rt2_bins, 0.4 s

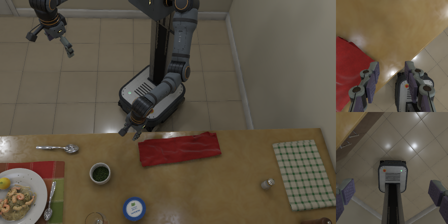R 607 27 406, 0 0 -100, 0 -100 0, 106. L 603 390 132, 20 -11 -97, 6 -99 12, 40. Camera 918 759 1295, -39 -24 -89, -66 75 8

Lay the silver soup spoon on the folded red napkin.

0 128 128 128 128 128 128 0 143 114 141 113 122 178 158
